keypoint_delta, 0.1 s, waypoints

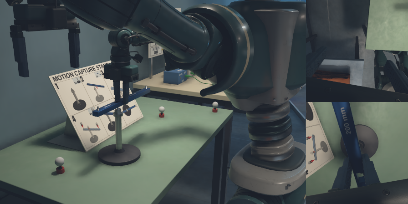R -106 308 1030, 0 100 0, 88 0 -47, 21. L -209 119 637, 0 100 0, 62 0 79, 110. Base. Camera 507, 0 29 96, 100 0 0

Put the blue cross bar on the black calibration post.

R502505499509501496491501506 L500500500 B499499500
